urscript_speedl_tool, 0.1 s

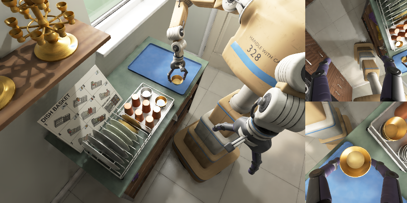R 166 893 728, 5 97 -24, -98 0 -21, 71, tips 0 -47 146, 0 41 147. L 242 510 155, 0 100 0, -52 0 86, 126, tips 0 75 146, 0 -74 147. Base. Camera 1848, 1 85 53, 100 -1 0

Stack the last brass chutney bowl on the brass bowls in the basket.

speedl(in_tool([0.150, 0.172, 0.009, -0.03, -0.03, 0.19]), a=5) # right
rq_move(141) # right
set_thumb([0.000, 0.000, 0.000]) # right
set_index([0.000, 0.000, 0.000]) # right
speedl(in_tool([0.000, 0.000, 0.000, 0.00, 0.00, 0.00]), a=5) # left
rq_move(0) # left
set_thumb([0.000, 0.000, 0.000]) # left
set_index([0.000, 0.000, 0.000]) # left
set_base([0.000, 0.000, 0.00])
